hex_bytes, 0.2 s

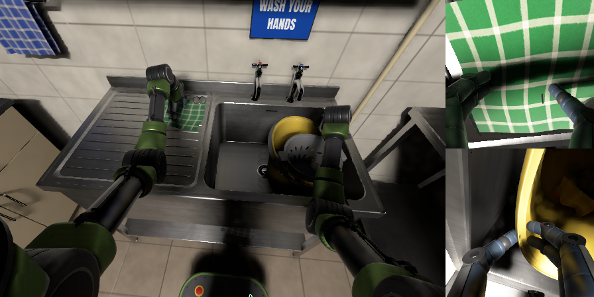R 464 635 617, 4 91 40, -90 22 -39, 8, tips 0 -8 145, 12 18 146, -12 17 146. L -203 602 703, 0 100 -1, 34 1 94, 82, tips 0 51 145, 12 -48 146, -12 -50 146. Camera 1513, 0 78 63, 100 0 0

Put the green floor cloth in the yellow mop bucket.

800800800800800800FFF8008008008008008008008008007FB8197FF8087FD80084F8007A87FF80085A7FF80085D7FE
